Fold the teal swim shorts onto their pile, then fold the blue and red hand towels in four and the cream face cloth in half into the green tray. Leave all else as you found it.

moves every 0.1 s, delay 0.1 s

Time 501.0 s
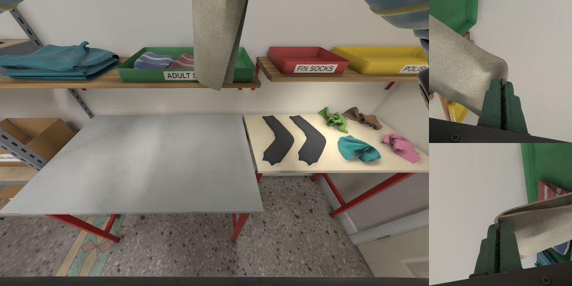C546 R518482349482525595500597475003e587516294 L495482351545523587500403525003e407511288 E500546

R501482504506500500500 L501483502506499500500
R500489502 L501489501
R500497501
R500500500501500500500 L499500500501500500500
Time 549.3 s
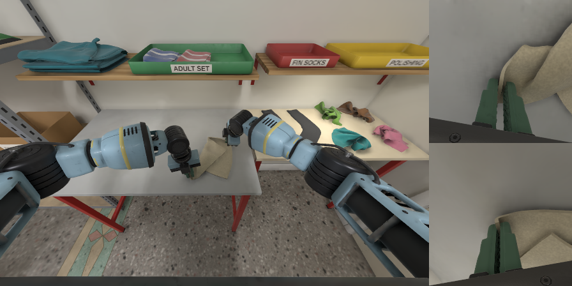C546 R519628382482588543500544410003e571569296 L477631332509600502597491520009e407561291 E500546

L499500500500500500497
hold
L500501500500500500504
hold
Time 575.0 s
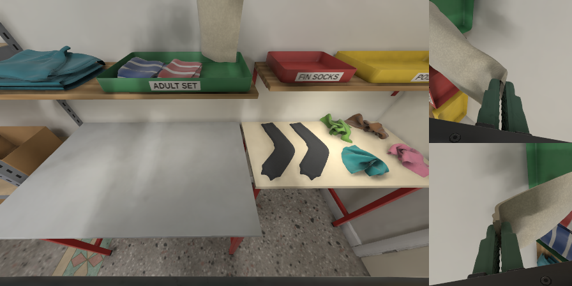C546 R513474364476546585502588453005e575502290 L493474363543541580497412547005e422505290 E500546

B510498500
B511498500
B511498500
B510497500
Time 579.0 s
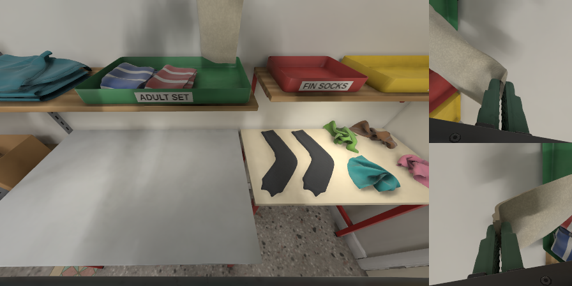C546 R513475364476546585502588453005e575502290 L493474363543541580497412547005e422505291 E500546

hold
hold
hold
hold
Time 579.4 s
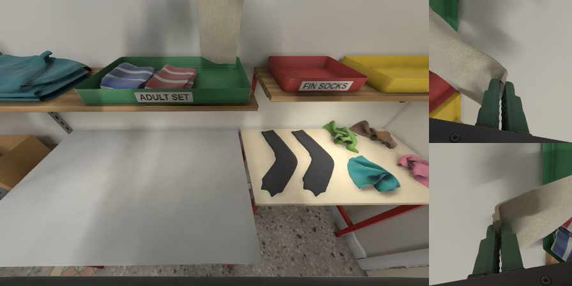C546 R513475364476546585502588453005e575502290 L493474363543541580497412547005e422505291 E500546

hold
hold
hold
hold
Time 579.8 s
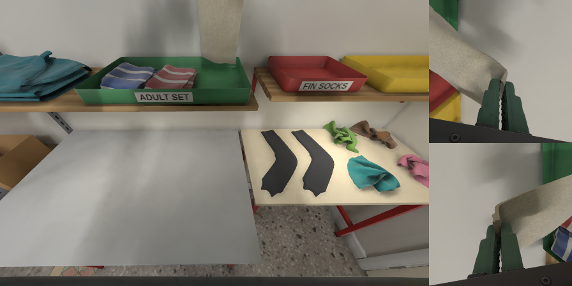C546 R513475364476546585502588453005e575502290 L493474363543541580497412547005e422505291 E500546

hold
hold
R500501505 L500501505
R501502511501500500500 L500502511
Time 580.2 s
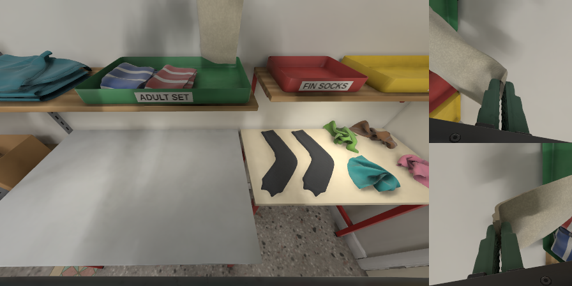C546 R513474364476546585502588453005e575502290 L493474363543541580497412547005e422505291 E500546

R501503514 L500504515501500500500
R501503515501500500500 L501504515
R500504515502500500500 L500504515
R501505515 L500504516502500500500
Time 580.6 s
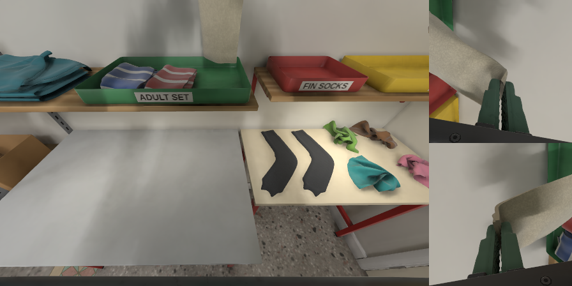C546 R513476370476545586502589454005e573503291 L493475369543541580498411546005e425506291 E500546

R501506517502500500500 L500506517
R501506518 L500507518
R500507518502500500500 L500508518501499500500
R500507517 L500508517502499500500
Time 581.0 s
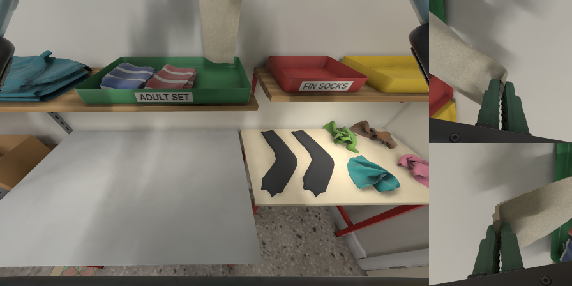C546 R514478378476544587503589455005e571504292 L494478377543540581498411545005e428508293 E500546

R500509516502500500500 L500510517
R500511516502500500500 L500511517502500501500
R501513516503500500500 L500513516502500501500
R501512516 L500513516502500500500
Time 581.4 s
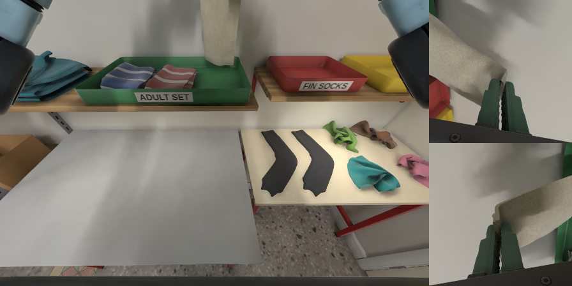C546 R514483385476542588503590457005e568507293 L494482384543538582498410543005e431510294 E500546

R500511516502500500500 L500511516503500500500
R499508516503500500500 L499509516
R500506517503500500500 L499507517502500500500
R500504517503500500500 L500504517503500500500
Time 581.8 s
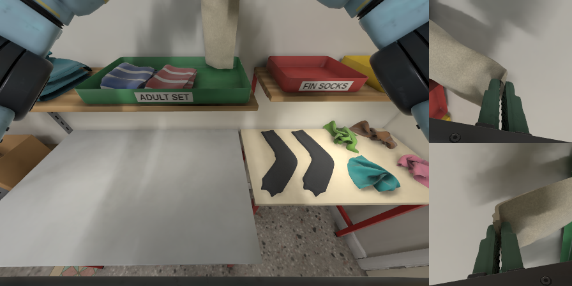C546 R514487392476539589503592460005e566510295 L494487391543536583498408540005e433513295 E500546

R500503516 L500503516
R500502515502500500500 L500501514
R500500513 L499500513501499500500
R500500511 L500500512
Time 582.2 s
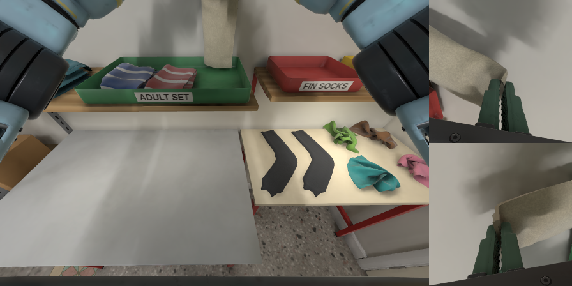C546 R514489399476537590503593462005e561510294 L494488398543534584498408538005e439513295 E500546

R500499507 L500501507
hold
R500499500
hold
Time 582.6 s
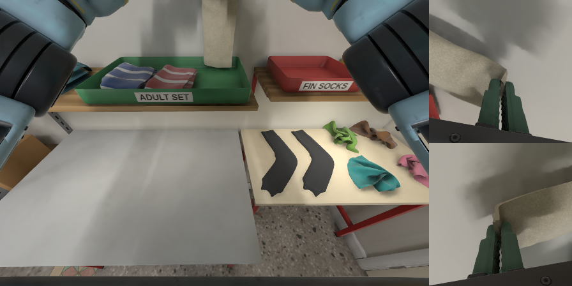C546 R514488402476537590503593463005e555508293 L494488401542533584498407537005e443511295 E500546

L500500501
hold
hold
hold
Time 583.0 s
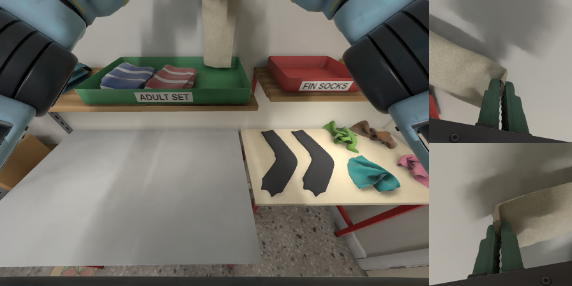C546 R514489402476537590503593463005e555509293 L494488401542533584498407537005e444511295 E500546

hold
hold
hold
hold
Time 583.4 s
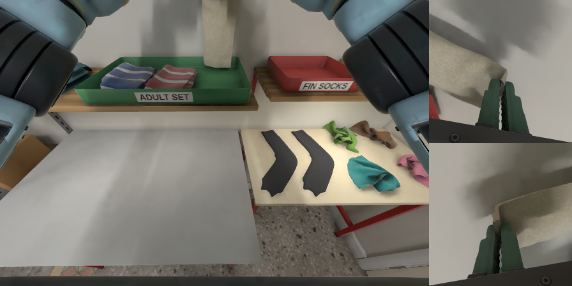C546 R514489402476537590503593463005e556509293 L494488401542533584498407537005e444511295 E500546

hold
R500503499498500500500 L500503498497500500500
R500506497495500500500 L500506496494500500500
R500507494493500500500 L500507494494500499500
R500507491493500500500 L500507492493500499500
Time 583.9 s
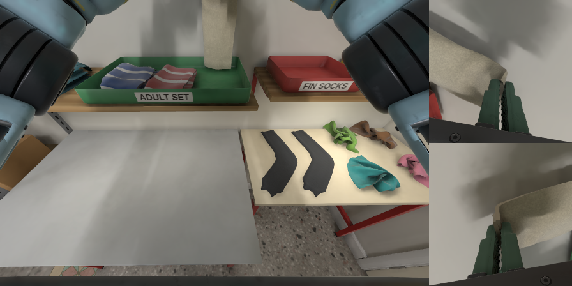C546 R514490401476540588503591459005e554508293 L494489400542537583498409542005e444510294 E500546

R500507489493500499500 L499507490493500500500
R501507488492501499500 L500506487493500500500
R501507487492500500500 L500508487493500500500
R500508486493500500500 L499509487493500500500
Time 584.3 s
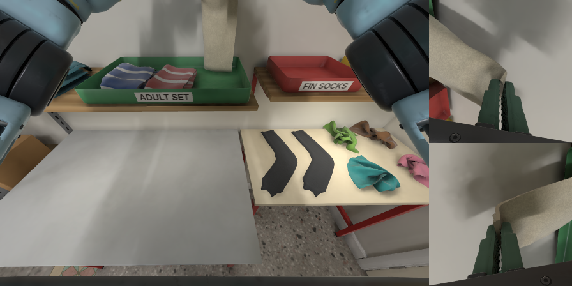C546 R514493397477550584503586450005e555507293 L494492396543545579497414551005e442511295 E500546

R501511487493500500500 L500510488493500500500
R501512488492500499500 L500511488493500499500
R501511488493500499500 L500511488493500499500e490501501
R499510488494500499500 L499511489494500500500
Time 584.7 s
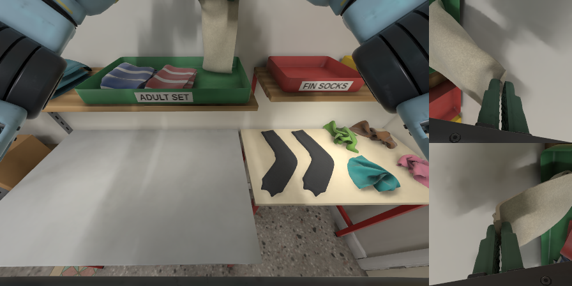C546 R514497391477558578503581441005e559509294 L494497390543552574497419559005e438513296 E500546

R500512490494500500500 L500510489495500500500
R501512491495500500500 L500511491495500500500
R501511492496500500500e509502502 L500511492496500500500
R501510492496500500500 L500511493496500500500
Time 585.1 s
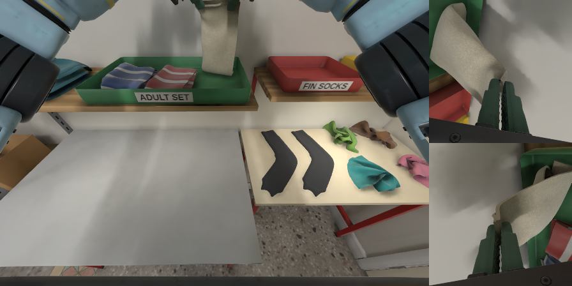C546 R514502387477564573504576435005e562511295 L494501386543558569496424565005e434514296 E500546

R500509493496500500500 L500510494496500500500
R500508495497500500500 L500508495
R500505497498500500500 L500505497499501500500
L500502499
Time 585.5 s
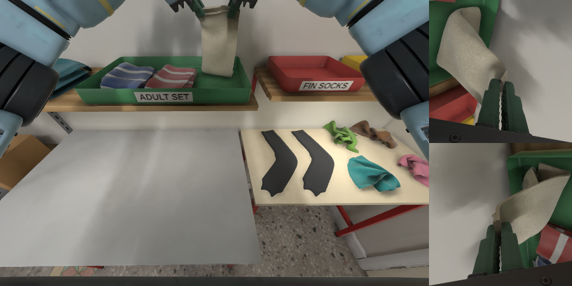C546 R514506384477567570504573432005e565512296 L494505383543561567496427569005e431517297 E500546

L500500500499500500500
R500500500499500500500
hold
hold
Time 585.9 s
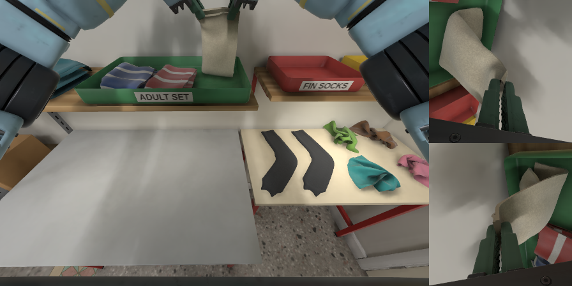C546 R514506384477568570504572431005e565513296 L494506383543561566496428569005e431517297 E500546

hold
R501505496499500500500 L500504497499500500500
R501510493498500500500 L500509493
R500512492497500500500 L500512492498500500500
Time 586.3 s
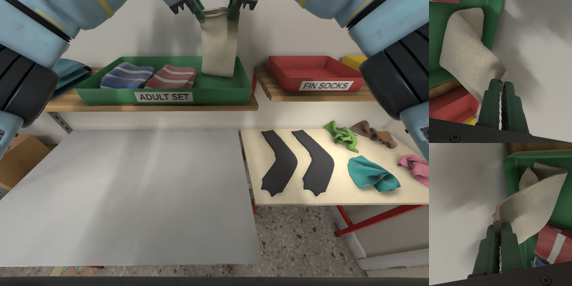C546 R514507383477568569504572431005e566513296 L494506382543562566497428570005e431517297 E500546

R499511492 L499512492
R500513490498500500500 L499513491498500499500
R501514489497500500500 L500514490498500499500
R501514489497500500500 L501513489498500500500
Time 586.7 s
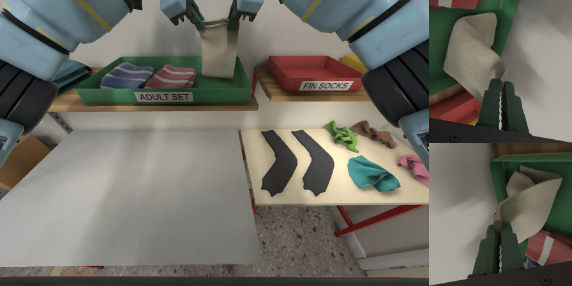C546 R514512379477570568504570429005e571517297 L493512378544563564496430571005e426522297 E500546

R500514488497500499500 L500514488497500500500
R500514488497500499500 L500515487497500500500
R500515487497500500500 L499515487497500500500
R500516486497500500500 L500515486
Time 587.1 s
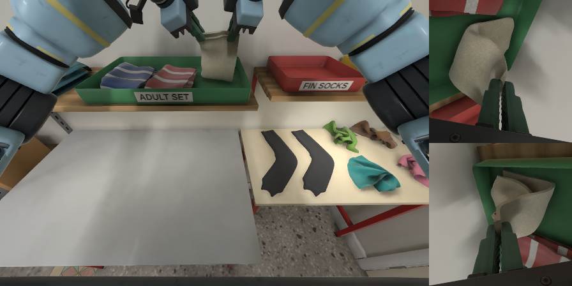C546 R514518374478572565504568426005e575522298 L494518373544565562496433574005e422527297 E500546

R500515486497500500500 L500515486498500500500
R500515485497500500500 L500515486497500500500
R500515485497500500500 L500515486497500500500e490506498
R500516486497500500500 L500515486498500500500
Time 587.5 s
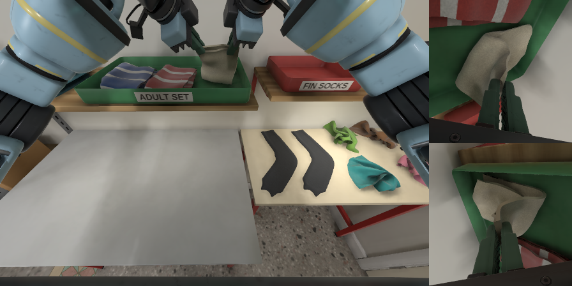C546 R514525368478574563504565424005e579526298 L494525367544567560496435576005e417531297 E500546

R500515486 L500515486498501500500
R501515487498500500500 L500515486498501500500
R500513487497500500500 L500514487498500500500
R500513487 L500513488498500500500
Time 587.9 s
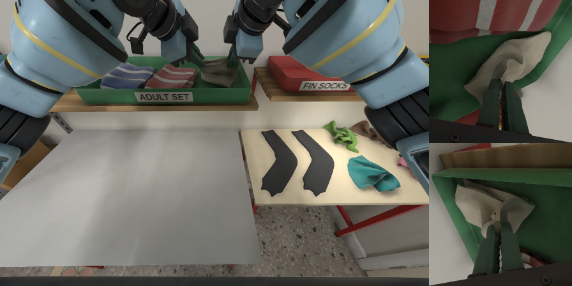C546 R514532362478576561504563423005e583531298 L494531361544568558496437578005e413535296 E500546

R500512488498500500500e509505498 L500513488498500500500
R500513489 L500512489
R500511489498500500500 L500511490499500500500
R500511490 L500510491498500500500
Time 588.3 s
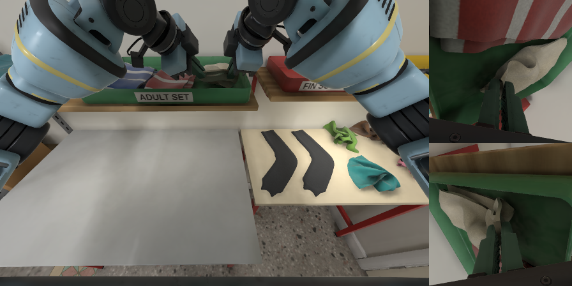C546 R514537357478577559504562421005e586534298 L494537356544570557496439579005e410538295 E500546

R500509492498500500500 L500509492
R501506495 L500506495
L500502498
R500500500
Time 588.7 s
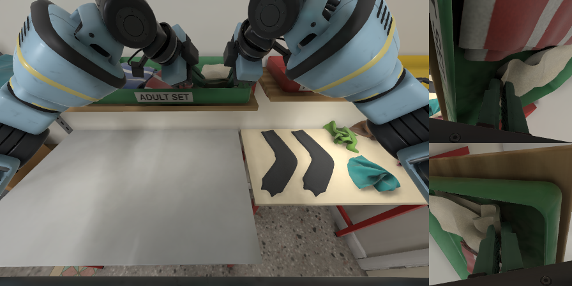C546 R514541353478578558504560420005e588536297 L494541352544570556496440580005e408541295 E500546

hold
hold
R500499498 L500499498
R500498496 L500498496
R500498494 L500498494
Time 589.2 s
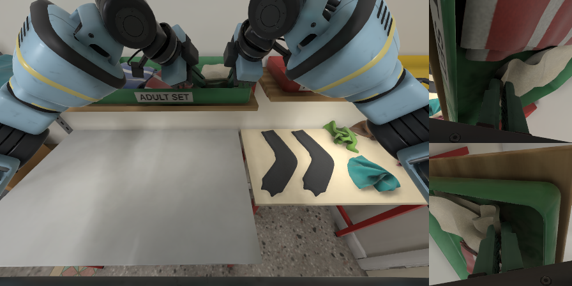C546 R514541353478579558504560420005e588536297 L494540352544571555496440580005e408540295 E500546

R500498493 L500498493
R500498493 L500498493
R501498493 L500498494
R501498494 L500498494
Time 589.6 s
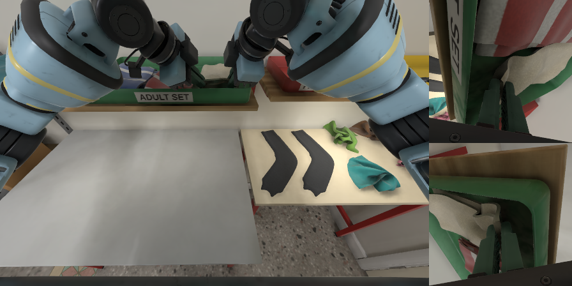C546 R514540350478578558504560420005e588536297 L494540349544570556496440580005e407540294 E500546

R500498495 L500498495
L500499497
hold
R500500500
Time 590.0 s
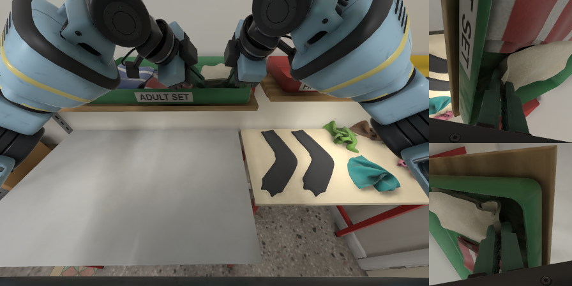C546 R514539348478578558504560420005e589535297 L494539347544570556496440580005e407540294 E500546

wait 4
R500500499
hold
hold
hold
